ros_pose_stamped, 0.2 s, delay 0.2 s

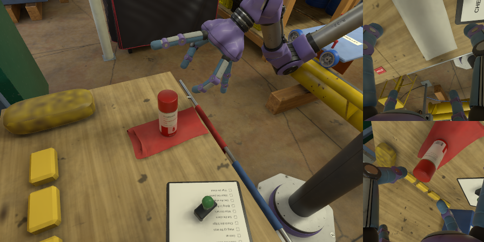R 671 -387 241, 63 -13 -76, 20 98 -1, 95, tips 0 -57 178, 146 0 158, 0 57 178, -146 0 157. L 756 277 177, -2 13 -99, 24 -96 -13, 195, tips 0 110 179, 110 0 179, 0 -110 179, -110 0 179. Camera 940 45 616, -33 -57 -75, -89 46 4
right_pose: {position: {x: 0.6708, y: -0.3868, z: 0.2414}, orientation: {x: 0.092, y: 0.934, z: -0.036, w: 0.342}}
right_gripper: {position: 0.0947}
right_thumb: {thumb_x: 0.0000, thumb_y: -0.0570, thumb_z: 0.1784}
right_index: {index_x: 0.1458, index_y: 0.0001, index_z: 0.1577}
right_middle: {middle_x: 0.0002, middle_y: 0.0574, middle_z: 0.1783}
right_ring: {ring_x: -0.1462, ring_y: 0.0004, ring_z: 0.1574}
left_pose: {position: {x: 0.7556, y: 0.2771, z: 0.1769}, orientation: {x: -0.990, y: -0.122, z: 0.002, w: 0.065}}
left_gripper: {position: 0.1954}
left_thumb: {thumb_x: 0.0000, thumb_y: 0.1098, thumb_z: 0.1788}
left_index: {index_x: 0.1099, index_y: 0.0000, index_z: 0.1788}
left_middle: {middle_x: 0.0000, middle_y: -0.1099, middle_z: 0.1788}
left_ring: {ring_x: -0.1099, ring_y: 0.0000, ring_z: 0.1788}

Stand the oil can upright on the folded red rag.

right_pose: {position: {x: 0.6690, y: -0.3868, z: 0.2464}, orientation: {x: 0.092, y: 0.935, z: -0.036, w: 0.340}}
right_gripper: {position: 0.0952}
right_thumb: {thumb_x: 0.0000, thumb_y: -0.0571, thumb_z: 0.1785}
right_index: {index_x: 0.1460, index_y: 0.0001, index_z: 0.1581}
right_middle: {middle_x: 0.0002, middle_y: 0.0577, middle_z: 0.1783}
right_ring: {ring_x: -0.1460, ring_y: 0.0004, ring_z: 0.1578}
left_pose: {position: {x: 0.7557, y: 0.2771, z: 0.1767}, orientation: {x: -0.990, y: -0.122, z: 0.002, w: 0.065}}
